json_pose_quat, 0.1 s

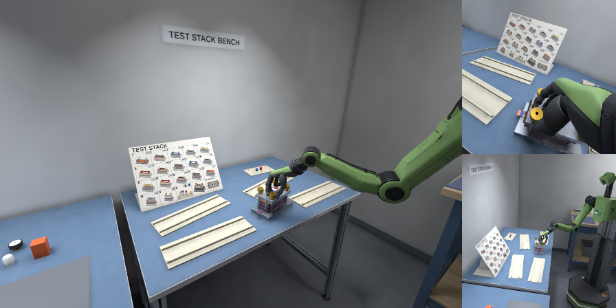R 632 -190 110, 16 28 -95, 86 -51 0, 16, tips 7 30 123, 27 64 127, 4 59 123, -10 43 55. Base. Camera 539 613 559, 32 -89 -32, -94 -34 1
{"arm": {"position": [0.632, -0.190, 0.110], "rotation": [0.082, -0.857, -0.490, -0.139], "gripper": 0.016, "thumb": [0.007, 0.030, 0.123], "index": [0.027, 0.064, 0.127], "middle": [0.004, 0.059, 0.123], "ring": [-0.010, 0.043, 0.055]}, "base": [0.000, 0.000, 0.000]}

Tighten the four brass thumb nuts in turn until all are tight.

{"arm": {"position": [0.634, -0.188, 0.111], "rotation": [0.082, -0.856, -0.491, -0.141], "gripper": 0.022, "thumb": [0.009, 0.027, 0.122], "index": [0.027, 0.069, 0.126], "middle": [0.004, 0.063, 0.123]}}
